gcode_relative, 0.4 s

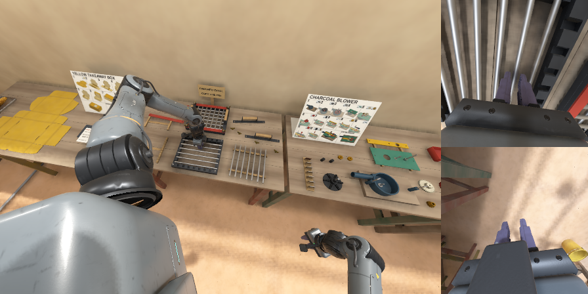R 554 -129 874, 0 -1 -100, 0 -100 1, 24. L 248 579 848, 0 0 -100, 53 85 0, 18. Base. Head 68 60. Camera 185 62 1709, 19 46 -87, 93 -37 0

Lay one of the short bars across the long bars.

T2 G91 G1 X0.9 Y-1.0 Z33.5
